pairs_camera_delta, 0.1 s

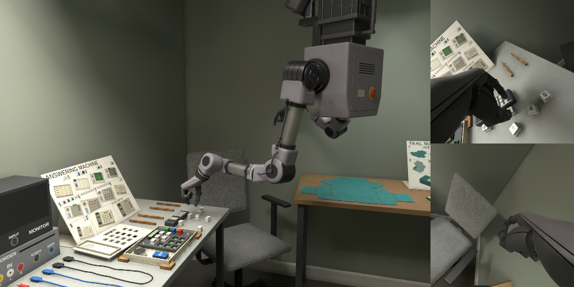R 421 -114 1998, 1 99 14, -66 -10 75, 0, tips 33 78 94, 26 110 121, 5 40 64, -11 37 59, -27 36 54. L -106 267 1470, 1 99 14, 93 5 -37, 13, tips 15 -27 125, 22 -66 126, 5 -44 74, -11 -40 66, -27 -38 59. Base. Camera 543, -1 -99 -14

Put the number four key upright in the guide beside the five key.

R: position x=+1 y=+0 z=+0 thumb thumb_x=+0 thumb_y=+0 thumb_z=+0 index index_x=+0 index_y=+0 index_z=+0 middle middle_x=+0 middle_y=+0 middle_z=+0 ring ring_x=+0 ring_y=+0 ring_z=+0 little little_x=+0 little_y=+0 little_z=+0 | L: position x=+1 y=+0 z=+1 rotation rx=+0.0 ry=+0.0 rz=+0.0 thumb thumb_x=+0 thumb_y=+0 thumb_z=+0 index index_x=+0 index_y=+0 index_z=+0 middle middle_x=+0 middle_y=+0 middle_z=+0 ring ring_x=+0 ring_y=+0 ring_z=-1 little little_x=+0 little_y=+0 little_z=+0 | base forward=+2 left=-34 turn_left=+0.1
